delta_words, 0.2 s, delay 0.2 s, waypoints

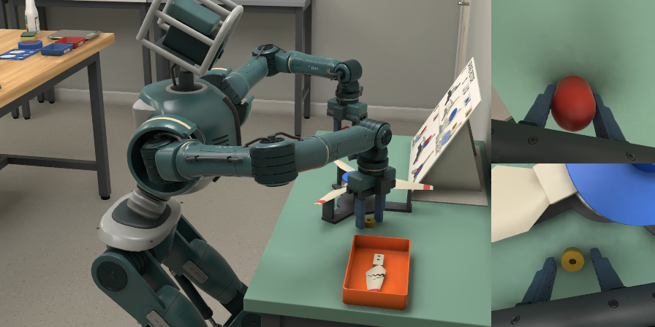R 273 775 1582, -1 100 0, 80 1 60, 49. L 282 771 2095, 1 100 0, 73 -1 -68, 49. Base. Camera 791, -1 37 93, 100 1 0

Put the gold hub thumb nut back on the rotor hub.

R right 0 tipaway 0 close 40 L right 0 ccw 1 close 10 B500500500
